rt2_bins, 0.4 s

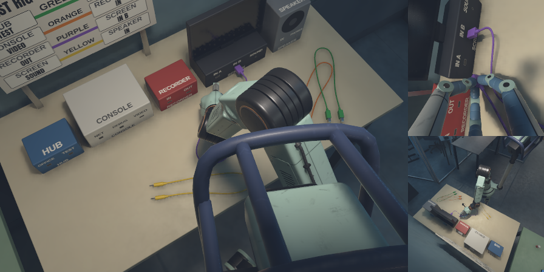R 491 -128 51, 58 -53 -62, -45 42 -79, 6, tips 0 -7 144, 12 5 146, -11 4 146. Base. Camera 11 304 1113, 34 -26 -90, -65 -76 -2

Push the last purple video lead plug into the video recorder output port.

0 119 133 137 109 140 137 255 128 128 128 128 128 128 128 128 128 128 128 128
